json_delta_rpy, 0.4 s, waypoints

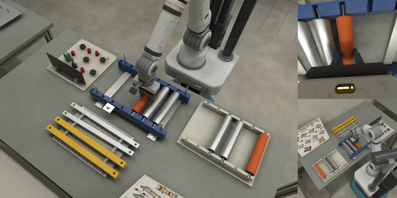R 442 -43 874, 0 0 -100, 2 -100 0, 37. Base. Camera 910 269 1722, -46 -29 -84, -56 83 2

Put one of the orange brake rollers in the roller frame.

{"arm": {"position": {"x": 0.1, "y": 0.0, "z": -0.2}, "grip": 0.48}}
